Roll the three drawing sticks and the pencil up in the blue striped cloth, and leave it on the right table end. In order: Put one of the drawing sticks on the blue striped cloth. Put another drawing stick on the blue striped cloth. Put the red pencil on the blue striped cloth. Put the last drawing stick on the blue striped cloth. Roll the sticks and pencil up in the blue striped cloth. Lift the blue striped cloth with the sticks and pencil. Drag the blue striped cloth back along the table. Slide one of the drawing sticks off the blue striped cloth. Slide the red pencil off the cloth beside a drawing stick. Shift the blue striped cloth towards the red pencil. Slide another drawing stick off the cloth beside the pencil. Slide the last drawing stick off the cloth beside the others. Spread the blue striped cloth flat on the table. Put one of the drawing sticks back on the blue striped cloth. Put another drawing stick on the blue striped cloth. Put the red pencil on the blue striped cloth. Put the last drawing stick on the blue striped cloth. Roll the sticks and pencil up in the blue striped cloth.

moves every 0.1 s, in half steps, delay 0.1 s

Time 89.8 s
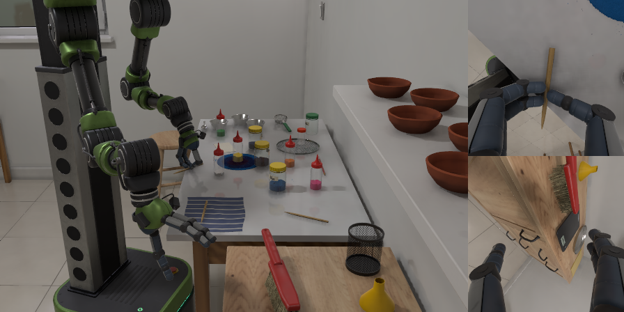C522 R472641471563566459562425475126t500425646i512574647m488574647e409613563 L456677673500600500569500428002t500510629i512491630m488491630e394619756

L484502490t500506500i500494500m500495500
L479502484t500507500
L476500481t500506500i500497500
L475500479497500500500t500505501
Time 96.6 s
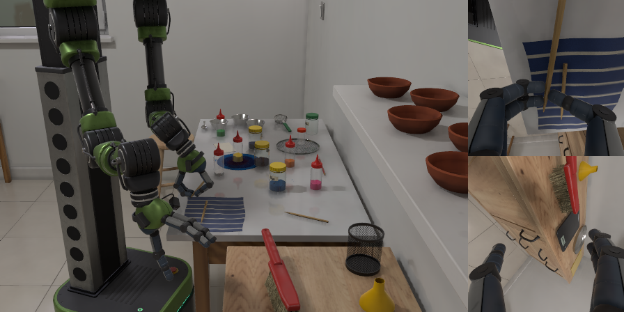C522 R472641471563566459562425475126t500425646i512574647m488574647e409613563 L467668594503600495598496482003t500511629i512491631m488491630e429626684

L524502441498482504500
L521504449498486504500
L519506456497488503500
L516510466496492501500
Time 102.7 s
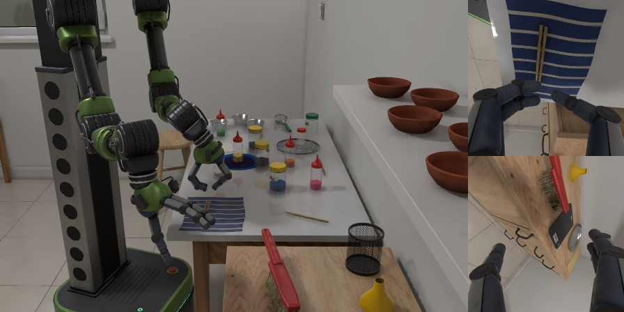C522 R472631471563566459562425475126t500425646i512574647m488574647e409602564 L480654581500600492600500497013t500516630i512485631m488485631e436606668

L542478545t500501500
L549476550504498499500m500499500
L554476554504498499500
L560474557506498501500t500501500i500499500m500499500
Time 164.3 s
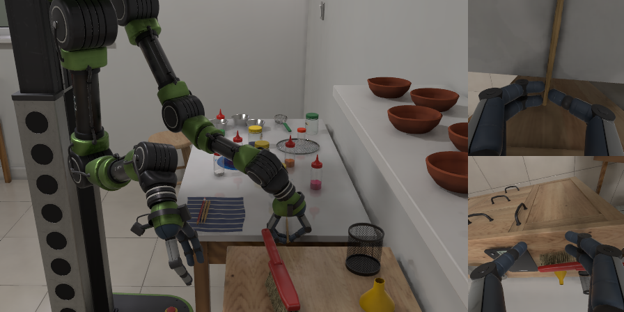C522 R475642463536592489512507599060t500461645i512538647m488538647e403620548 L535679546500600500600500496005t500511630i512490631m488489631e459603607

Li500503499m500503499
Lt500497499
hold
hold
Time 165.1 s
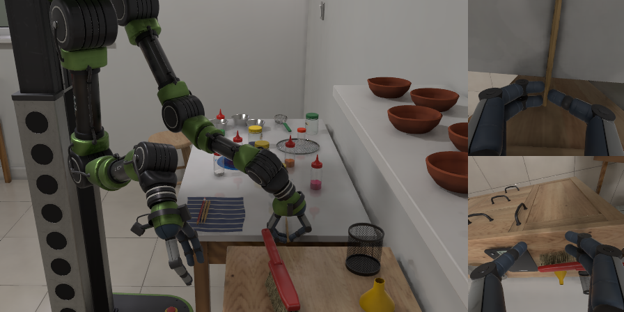C522 R475642463536592489512507599060t500461645i512538647m488538647e403620548 L535678546500600500600500496003t500510629i512490631m488490630e459603608

L497464503
L494460505
L483460511
L470466520
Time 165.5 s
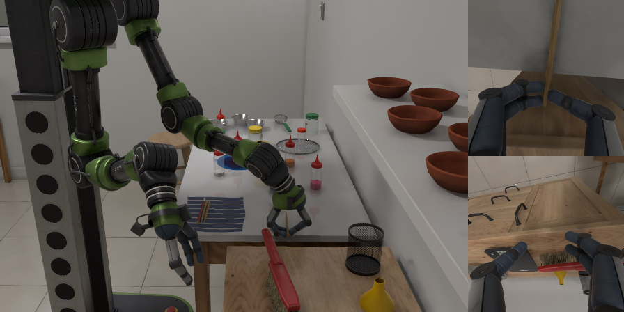C522 R475642463536592489512507599060t500461645i512538647m488538647e403620548 L535672546500600499600500496003t500510629i512490631m488490630e458604609

L454474530
L444482538498500501500
L435488543497502500500
L430494544
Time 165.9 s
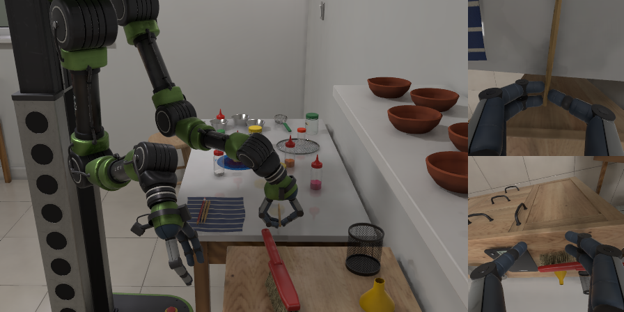C522 R475642463536593489512507599060t500461645i512538647m488538647e403620548 L528668550500600499600500496003t500510629i512490631m488490630e451610615

L427494544
L427492544498500501500
L426492542
L425492541498500501500
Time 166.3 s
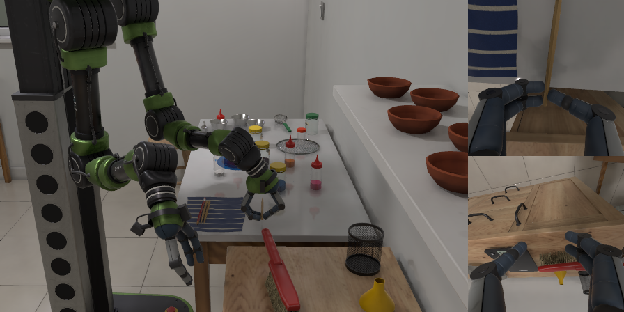C522 R475642463536592489512507599060t500461645i512538647m488538647e403620548 L516666557501600498600499495003t500510629i512490631m488490630e441616624

L424494536
L423496535497500500500
L420500529
L419502527498500501500
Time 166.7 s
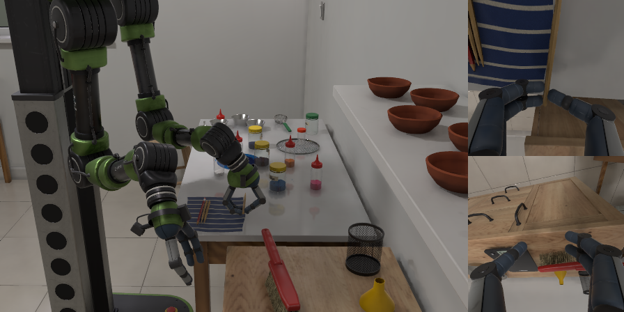C522 R475642463536592489512507599060t500461645i512538647m488538647e403620548 L503665564501600496600499495003t500510629i512490631m488490630e431620634

L419502525498500501500
L419502525
L419502525497500503500
L422502522
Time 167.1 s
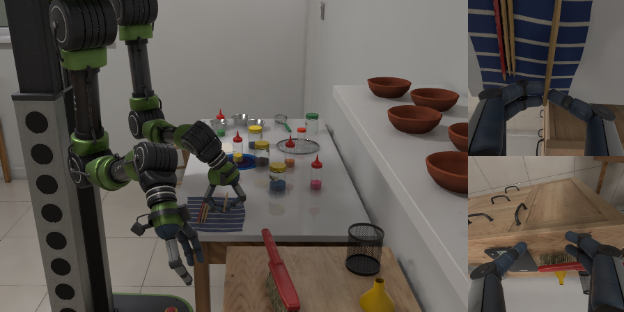C522 R475642463536593489512507599060t500461645i512538647m488538647e403620548 L489666568501600495600499496003t500510629i512490631m488490630e424621643

L427504521
L434504520497500500500
L446510516
L455516511
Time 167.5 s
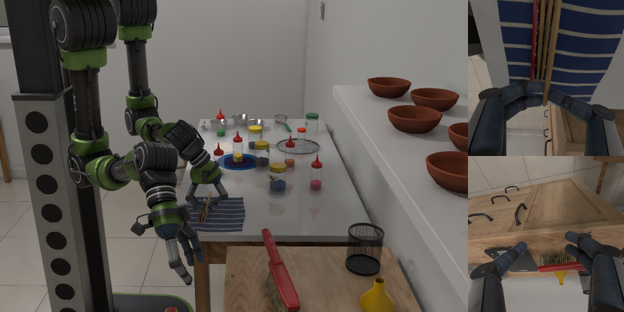C522 R475642463536592489512507599060t500461645i512538647m488538647e403620548 L476666572500600494600500495003t500510629i512490631m488490630e418621652

L467522507498500501500
L474524506
L483520504
L487514503i500504498
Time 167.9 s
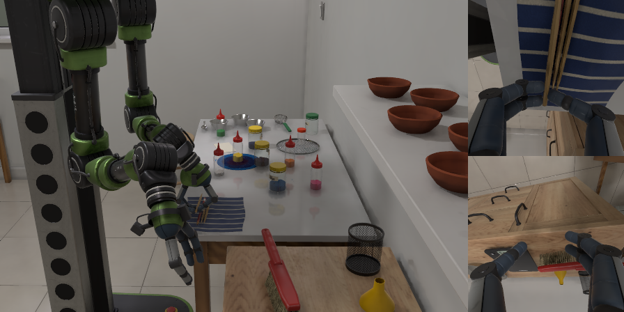C522 R475642463536592489512507599060t500461645i512538647m488538647e403620548 L469670573500600493600499495003t500510629i512490631m488490630e417621657

hold
hold
hold
L501500502
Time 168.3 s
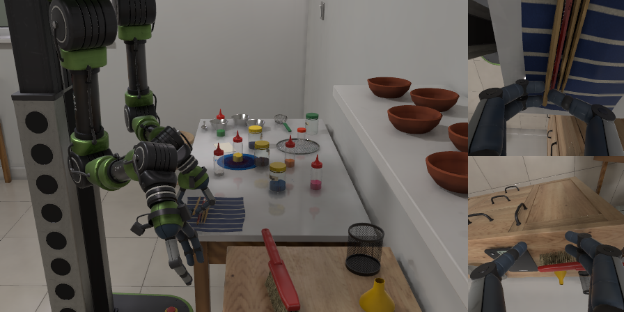C522 R475642463536592489512507599060t500461645i512538647m488538647e403620548 L468672573500600493600500495003t500510629i512491631m488490630e416621657

L504502502
L508502501
L513502500
L514504499
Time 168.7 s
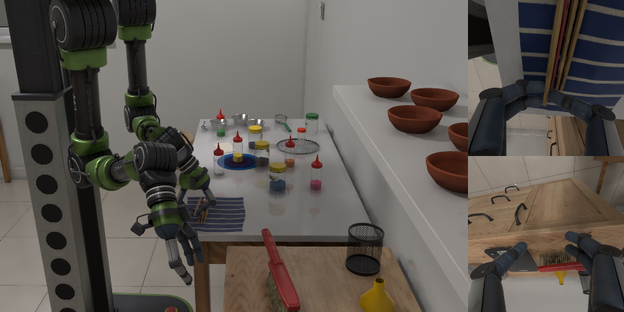C522 R475642463536592489512507599060t500461645i512538647m488538647e403620548 L469672573500600493600500495003t500510629i512491631m488490630e416621657

L514506499
L510508500
L506510501
L501512502
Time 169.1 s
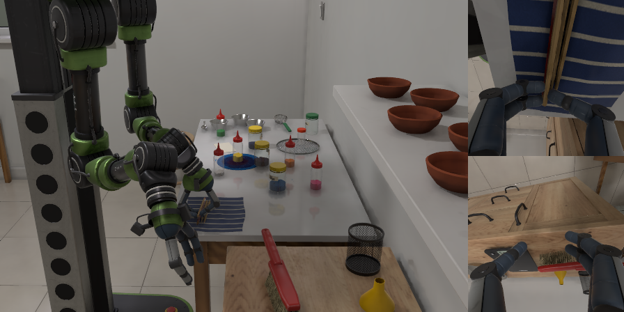C522 R475642463536592489512507599060t500461645i512538647m488538647e403620548 L471673573500600493600500495003t500510629i512491631m488490630e417621656

L501510502
L500506500
hold
hold
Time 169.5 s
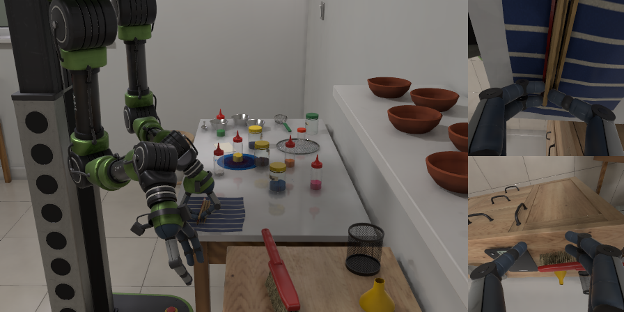C522 R475642463536592489512507599060t500461645i512538647m488538647e403620548 L472675573500600493600500495003t500510629i512491631m488490630e417621656

hold
Lt500498499i500502498
Lt500499500i500501500m500501500
Lt500501500i500499500m500499500
Lt500502500i500498500m500498500
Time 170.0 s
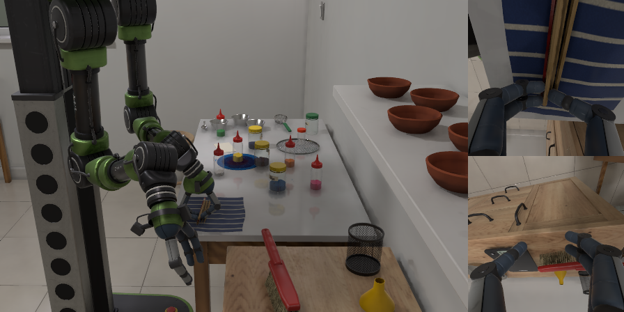C522 R475642463536592489512507599060t500461645i512538647m488538647e403620548 L472675573500600493600500495004t500511630i512490631m488489631e417621656

Lt500504500i500497500m500496500
Li500497500
Li500497500m500498500
hold
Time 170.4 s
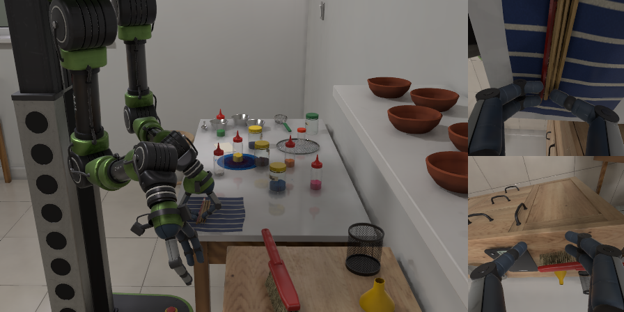C522 R475642463536592489512507599060t500461645i512538647m488538647e403620548 L472675573500600493600500495011t500515630i512487631m488486631e417621656

hold
L498496501
L498490504
L498480504
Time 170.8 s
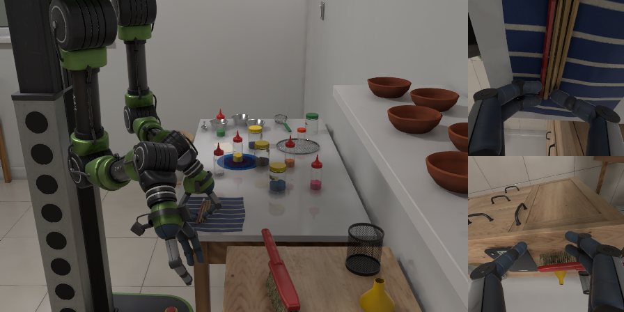C522 R475642463536592489512507599060t500461645i512538647m488538647e403620548 L472675573500600493600500495012t500515630i512486631m488486631e417621656

L498472504
L498464504
L497460505
L498470504
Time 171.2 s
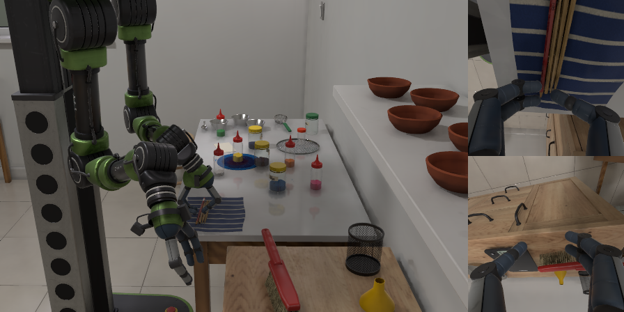C522 R475642463536592489512507599060t500461645i512538647m488538647e403620548 L471670574500600492600500495012t500515630i512486631m488486631e417621656

hold
L498496501
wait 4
L500500500
hold
hold
hold
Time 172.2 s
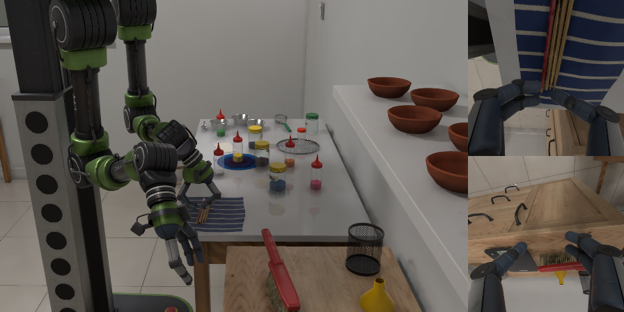C522 R475642463536592489512507599060t500461645i512538647m488538647e403620548 L471667574500600493600500495012t500515630i512486631m488486631e417621656

Lt500501500
Lt500508506i500493506m500493506
Lt500526516i500475516m500475516
Lt500546517i500459517m500459517
Lt500548510i500453510m500453510
hold
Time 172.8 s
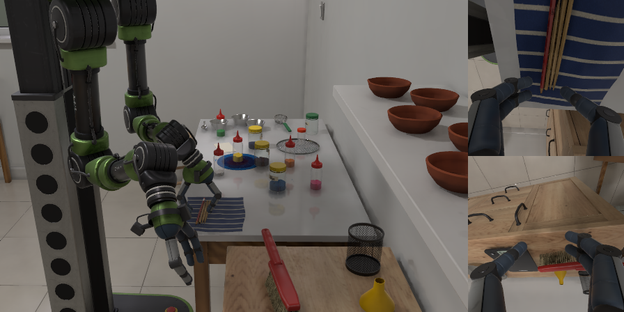C522 R475642463536592489512507599060t500461645i512538647m488538647e403620548 L471667574500600493600500495058t500539645i512464646m488464646e417621656

Lt500516497i500483498
Lt500508498i500490498m500490498
hold
Lt500501499i500497499m500497499
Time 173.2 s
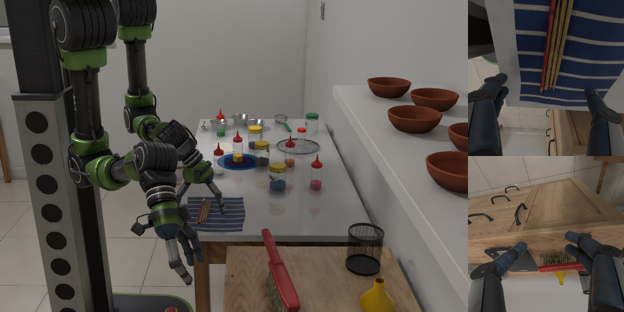C522 R475642463536592489512507599060t500461645i512538647m488538647e403620548 L471667574500600493600500495125t500573646i512431648m488431648e417621656

R502498506500498500500 L498498504
R506498511500496500500 L496496508t500496500i500503500m500503500
R514498517498494501500 L496494514t500497502i500502501
R518500522498490501500t500501500i500499500m500499500 L494492521502500499500t500490503i500507502m500507502
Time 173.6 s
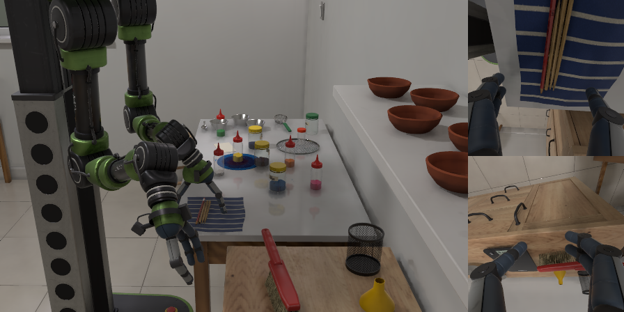C522 R475642464536593489511507599060t500461645i512538647m488538647e403620548 L471667574500600493600500495126t500573646i512428647m488428647e416621656

R524500529498488501500 L491488530504500499500t500496499i500504499m500503499
R529500536500484503500 L488486536t500495498i500506499m500507499
R537500542500482503500t500504500i500497500m500497500 L486484543506502501500t500494498i500508499m500508499
R542500548500480503500t500502500i500498500m500498500 L485482545506502501500t500490499i500510499m500510499
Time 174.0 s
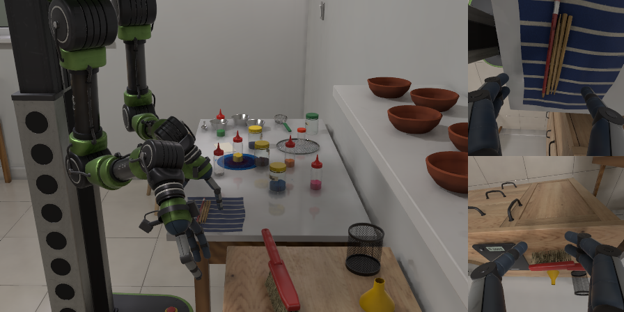C522 R479642468536593491504508600059t500462645i512537647m488537647e402620548 L470665579500600494600499495114t500566646i512435647m488435647e415620660

R547500554500476503500t500504500i500497500m500497500 L487480547t500489500i500511500m500511500
R549500560498472504500t500501500 L487480547504500499500t500489500i500511500m500511500
R553500571498470504500t500503500i500497500m500497500 L485484548504500499500t500488500i500512500m500512500
R555500579498468504500t500501500 L484488547504500499500t500489500i500511500m500511500
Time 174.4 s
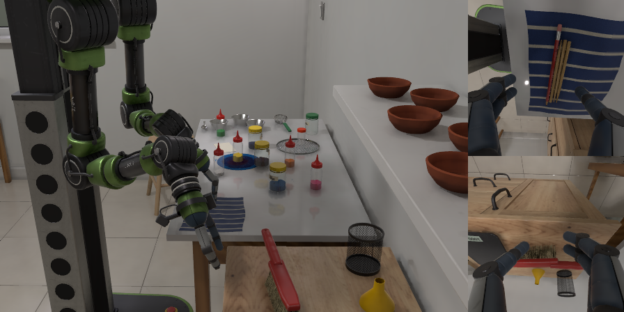C522 R488643477535594495490509599053t500465645i512535647m488535647e401620546 L468662587500600497600500495090t500554646i512447647m488447647e412619665

R554498588498466504500t500504499i500497499m500497499 L485494545504500499500t500489500i500511500m500511500
R553500593495464504500t500502500i500498500m500498500 L487498544t500497500i500502500m500502500
R549500597495464504500t500503500i500497500m500497500 L488504546t500489499i500508499m500508499
R544502601495464504500 L489508543t500494500i500506500m500506500
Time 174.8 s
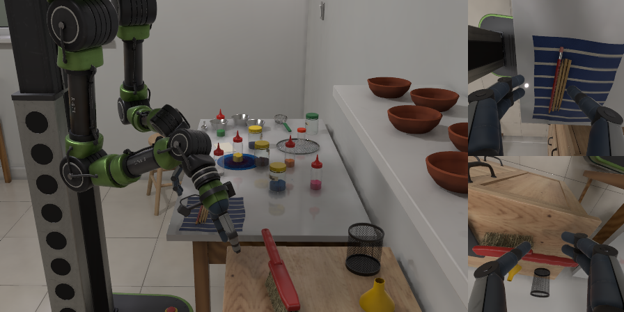C522 R497643492532595500470510595047t500468645i512532646m488532646e401620543 L466661595501600499600499495066t500542646i512459647m488459647e408618672

R538502603498462504500t500503500i500497500m500497500 L491512536t500488500i500512500m500512500
R531502604498462504500t500501500 L492512525t500488500i500512500m500512500
R522504603497462505500t500503500i500497500m500497500 L494514515t500488500i500512500m500512500
R512506604497464505500t500501500i500498500m500498500 L495514507t500490500i500512500m500512500
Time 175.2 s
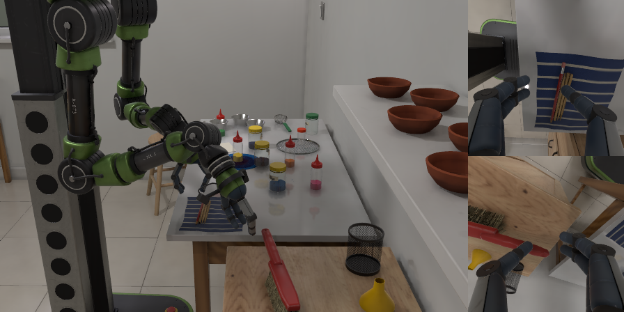C522 R504643510529596504450512586042t500470645i512529647m488529647e400621541 L464662601501600499600499495045t500531646i512469647m488469647e404615677

R494512600495464507500t500503500i500497500m500497500 L495512504t500494498i500505499m500504499
R476516597496462508500 L496508501t500497500i500503500m500502500
R458520594498462510500t500503500i500497500m500497500 Lt500496499i500503499m500503499
R445522591496462511500 Lt500490497i500509498m500509498
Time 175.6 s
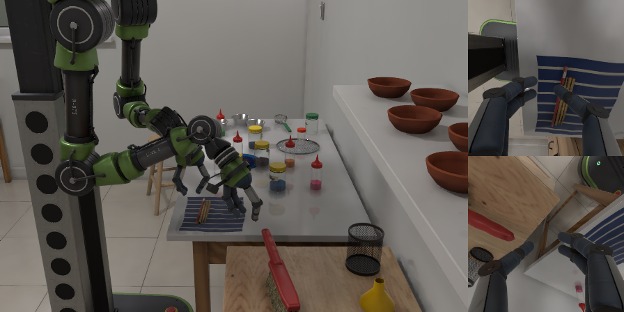C522 R505645528523597506432512572037t500473645i512526647m488526647e398620538 L464665602501600499600499495026t500521645i512478646m488478646e403615678

R438522585495462512500t500503500i500497500m500497500 Lt500499500i500501500m500501500
R431520580495460512500 Lt500494498i500505499m500505499
R427520575495460512500t500503499i500497499m500497499 Lt500505502i500498501m500498501
R425518569493460511500t500502500i500498500m500498500
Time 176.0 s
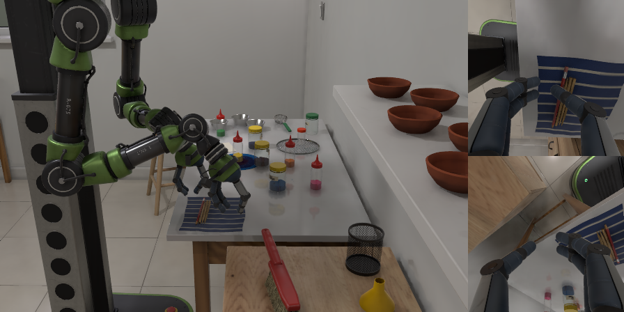C522 R494649543515599507416509554031t500476645i512523647m488523647e390618534 L463665602501600499600499495016t500516644i512483646m488482645e403615678

R424518562493460511500t500502500i500498500m500498500 Lm500498501
R423518555493460511500t500501501i500498501m500498501
R426516548493460511500t500502500i500498500m500498500
R429516543492462509500t500507498i500494498m500494498
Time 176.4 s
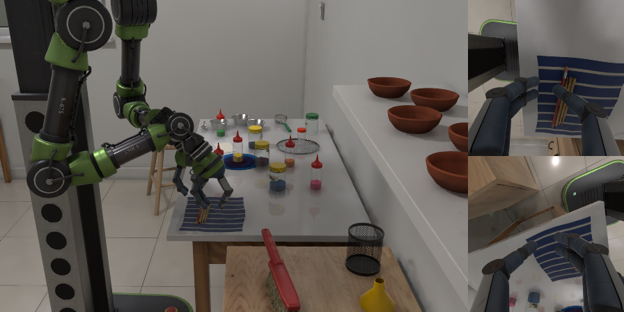C522 R481652554507600505405505531026t500478645i512521647m488521647e382616526 L463665602501600499600499495021t500520645i512482646m488481646e403615678

R436516539492466509500t500501500i500498500m500498500
R444518538494472508500t500503499i500497499m500497499
R454524538497482505500t500498501i500502501m500502501
R465532539500490503500
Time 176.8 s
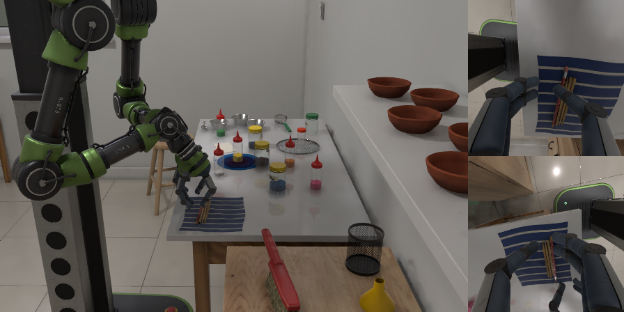C522 R469655561501600500401501510020t500481644i512518646m488518646e380613517 L463665602501600499600499495021t500520645i512482646m488481646e403615678

R474536537t500498501
R477536535500498500500
R480530529
R485524525
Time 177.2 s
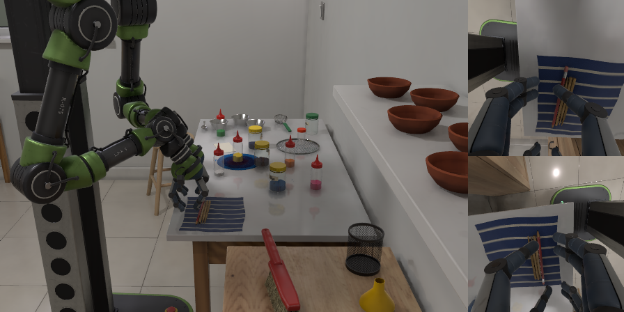C522 R464661568500600500400500506022t500480645i512519646m488519646e383613511 L463665602501600499600499495021t500520645i512482646m488481646e403615678

R490518519
R491512515
R495508509
hold
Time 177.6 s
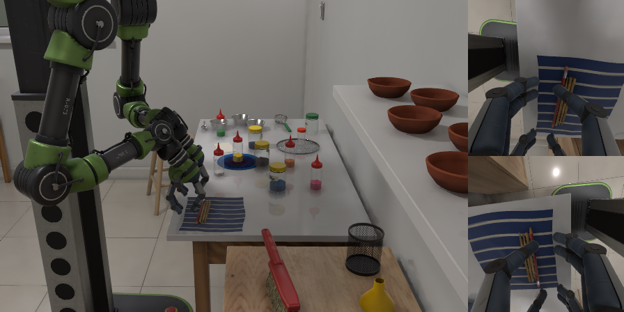C522 R462665572501600499400501506023t500480645i512519646m488519646e387613509 L463665602501600499600499495021t500520645i512482646m488481646e403615678

hold
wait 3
R500500497
hold
hold
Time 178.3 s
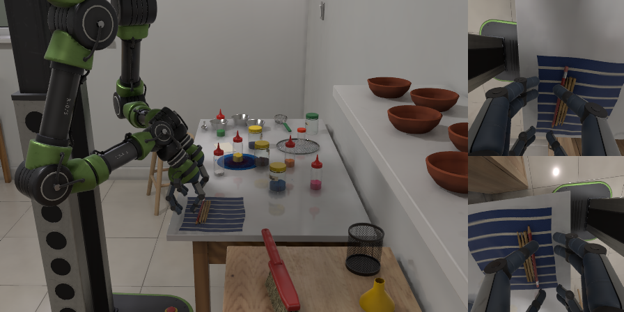C522 R461665572501600500400501506023t500480645i512519646m488519646e387613509 L463665602501600499600499495021t500520645i512482646m488481646e403615678

hold
R500504500 L498506501
R500510500 L497512500
R502516499 L497520500501502502500
R503520500501500502500 L496524498
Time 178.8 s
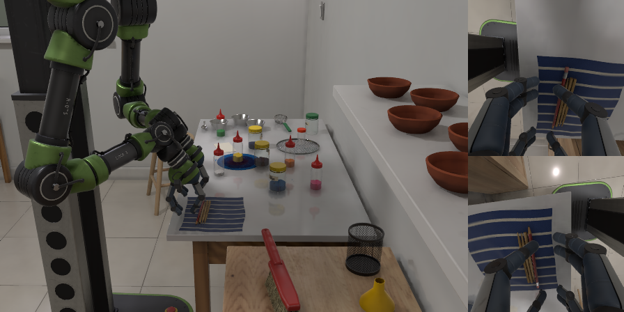C522 R462666572501600500400501506023t500480645i512519646m488519646e387613509 L463666602501600499600499495021t500520645i512482646m488481646e403615679

R503522500 L497526500
R503524500 L497526500
R502520499 L498522501
R502516499 L497518500
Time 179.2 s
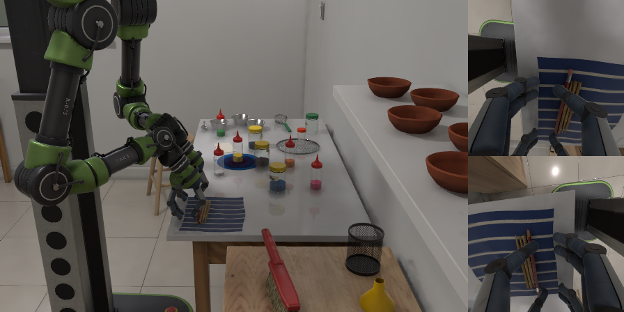C522 R462670572500600500400500506023t500480645i512519646m488519646e386613510 L463670602500600500600500494021t500520645i512482646m488481646e404615678

hold
hold
L500500500
hold
hold
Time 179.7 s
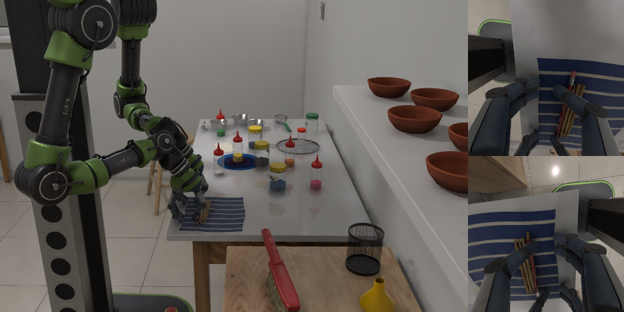C522 R462672572500600500400500506023t500480645i512519646m488519646e386613510 L463672602500600500600500494021t500520645i512482646m488481646e404615679

L500500500
R500502500 L500502500
R500504500 L500504500
R500506500 L500506500
R500506500 L500506500
R498506501 L498506501
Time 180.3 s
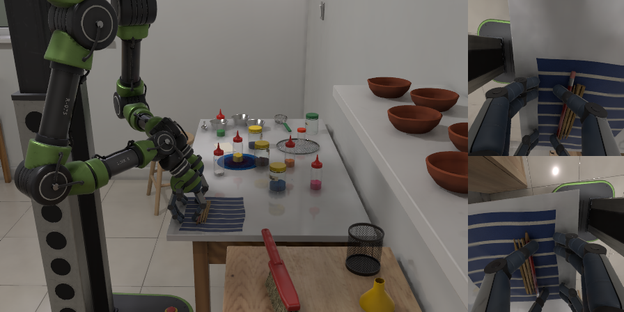C522 R462673572500600500400500506023t500480645i512519646m488519646e386613510 L463673602500600500600500494021t500520645i512482646m488481646e404615679

R498506501 Lt500501501
hold
R499506498
L498504501501500502500t500502501
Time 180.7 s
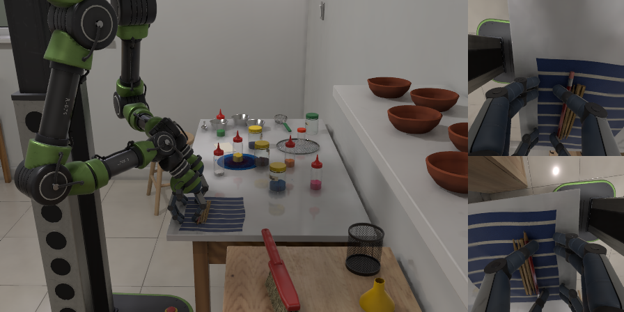C522 R462673572500600500400500506022t500480645i512519646m488519646e386613510 L463673602501600500600499494021t500519645i512482646m488481646e404615679

Rt500499501
hold
hold
hold
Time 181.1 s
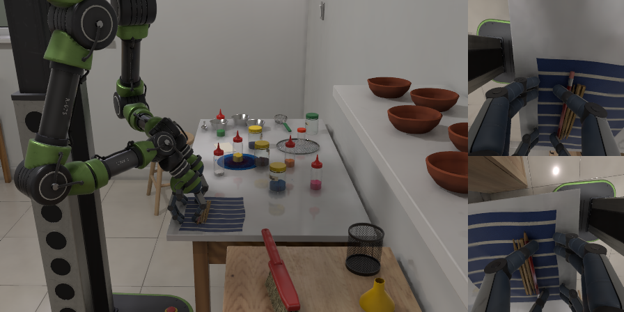C522 R462673572500600500400500506022t500480645i512519646m488519646e386613510 L463673602501600500600499494021t500520645i512482646m488481646e404615679

Rt500501500i500499500m500499500 L500504500500500500500t500499500i500501500m500501500
R497504500t500505499i500496499m500496499 L498504501501500494500t500495498i500503499m500503499
Rt500508497i500493498m500493498 Lt500492497i500506498m500506498
Rt500511496i500491497m500491497 L498504501t500489496i500508498m500509498
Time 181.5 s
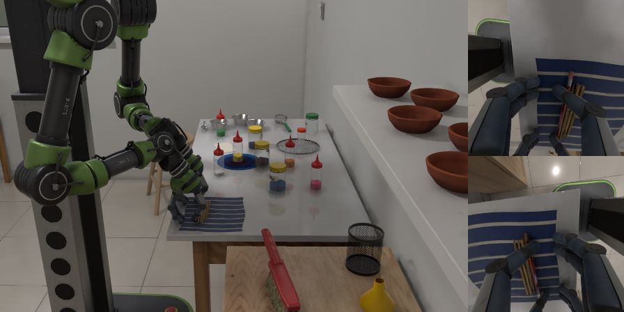C522 R462673572500600500400500506018t500483645i512518646m488517646e386613510 L463673602502600500600498494017t500517644i512483646m488483646e404615679

R500502500t500510496i500492497m500492497 Lt500491497i500507498m500508498
R500502500i500494499 L500502500t500493498i500506499
R500502500t500503500i500497500m500497500 L500502500t500497500m500503500
R500504500t500499501i500500501m500500501 L500502500499500498500t500500501i500501500m500500501
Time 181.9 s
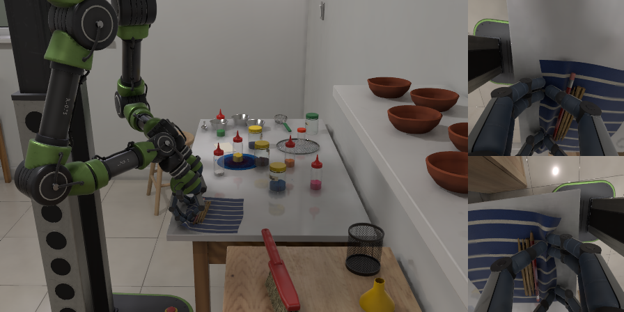C522 R462674572500600500400500506000t500493641i512509643m488509643e386613510 L463674602503600500600497494000t500507641i512491644m488491644e404614680

R500504500t500497503m500501502 L500504500t500503502i500499501
R500506500t500496502i500503502m500502502 L500506500t500504503i500498502m500498502
Rt500496502m500503502 Lt500504502i500497502m500497502
R500504500t500496502i500503502 Lt500504502
